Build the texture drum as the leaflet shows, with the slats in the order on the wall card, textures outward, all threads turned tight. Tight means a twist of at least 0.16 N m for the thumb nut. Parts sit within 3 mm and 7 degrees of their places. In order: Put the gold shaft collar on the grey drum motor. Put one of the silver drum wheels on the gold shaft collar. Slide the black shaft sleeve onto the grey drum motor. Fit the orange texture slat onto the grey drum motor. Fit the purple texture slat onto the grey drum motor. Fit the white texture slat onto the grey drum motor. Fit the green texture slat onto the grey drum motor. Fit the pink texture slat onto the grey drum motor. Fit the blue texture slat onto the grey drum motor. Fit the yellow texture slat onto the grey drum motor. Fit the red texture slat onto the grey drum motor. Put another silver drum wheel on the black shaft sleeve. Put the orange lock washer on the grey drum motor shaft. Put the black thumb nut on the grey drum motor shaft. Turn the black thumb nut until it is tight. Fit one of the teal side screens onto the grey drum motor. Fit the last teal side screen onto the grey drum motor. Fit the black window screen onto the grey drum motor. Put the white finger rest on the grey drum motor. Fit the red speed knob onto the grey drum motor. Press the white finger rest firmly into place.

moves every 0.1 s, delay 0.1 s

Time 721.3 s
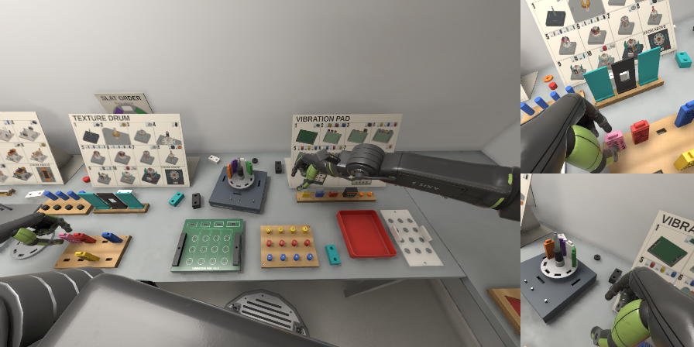C549 R529611340459591492481500598028t515517624i515577625m506543574r490540566l479539559e613551274 L344634302537593501505499400008t515470624i515436625m507456574r490460566l479461559e373569225

Lt500497500i501505500
Lt500497500i501505500
Lt500496500i500505500
Lt500498500
Lt501490497i502511496m500500499r500500499l500500499
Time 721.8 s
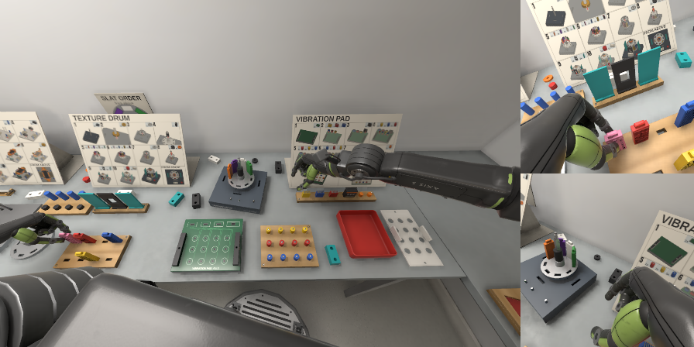C549 R529611340459591492481500598028t515517624i515577625m506543574r490540566l479539559e613551274 L344634302537593501505499400002t515466624i516442626m507456574r490460566l479461559e373569225

Lt502479491i504521490m500500497r500500497l501500497
Lt504470486i506528485
Lm500500497r500500497l501499497
Li505528485m500500497r500500497l501500497
Lm500500497l500500498
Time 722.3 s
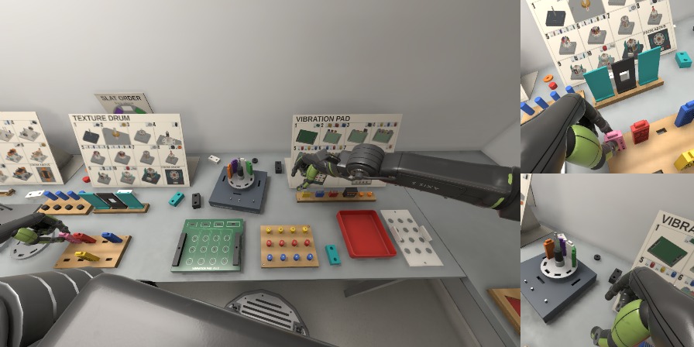C549 R529611340459591492481500598028t515517624i515577625m506543574r490540566l479539559e613551273 L344634302537593501505499400000t515464624i516445625m507456571r490460563l479461556e373569224

Lm500500497r500500497l500500498
hold
L501495500m500500497r500499497l500499498
L501491500
L501489499m500500497r500499498l500499498
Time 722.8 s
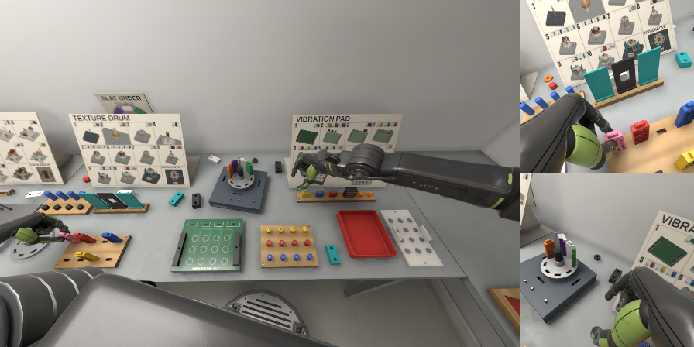C549 R529611340459591492481500598028t515517624i515577625m506543574r490540566l479539559e613551273 L344633302537593501505499400000t515464624i517445625m507456566r490460559l479460553e373569224

L501489499
L501485499
L501479499m500499499r500499499l500499499
L502473499e500493495
L504469500501501499500
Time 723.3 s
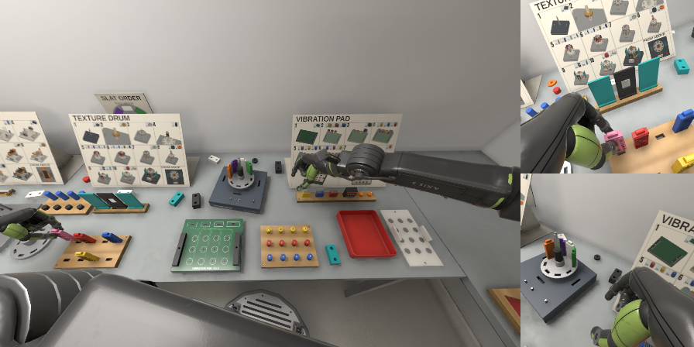C549 R529611340459591492481500598028t515517624i515577625m506543574r490540566l479539559e613551273 L344626302537593501505499400000t515464624i517445625m507456563r490459557l478459551e373565223

L510471503501504500500r499498499
L518476507500507500500
L527483511500511500500
L535489514500514500500
L541493516500515500500e497500510
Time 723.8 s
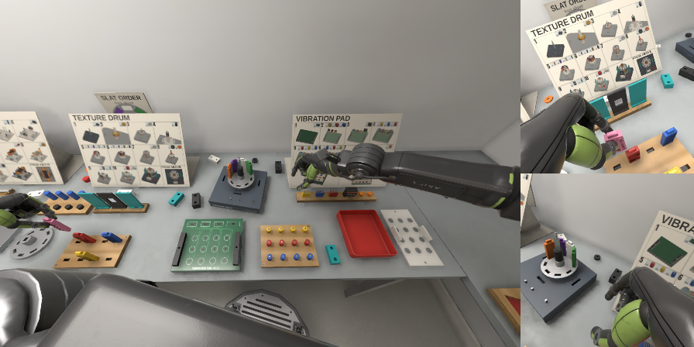C549 R529610340459591493481500598028t515517624i515577625m506543574r490540566l479539559e613551274 L351612305537593498495500400000t515464624i517445625m507455563r490457556l478458550e373560222

L543495517500516499500e497502512
L543497518500516499500e495500517
L543498517500516500500e495499518
L543497517501514500500e496498517
L543498517501513499500e496498520
